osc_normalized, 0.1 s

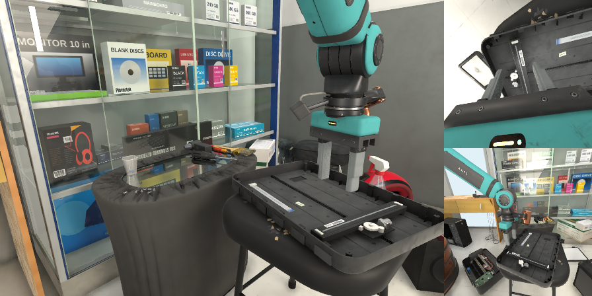R 892 16 590, 0 0 -100, 35 94 0, 56. Camera 412 -161 785, 68 68 -27, 70 -71 -3

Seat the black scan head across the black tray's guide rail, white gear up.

done
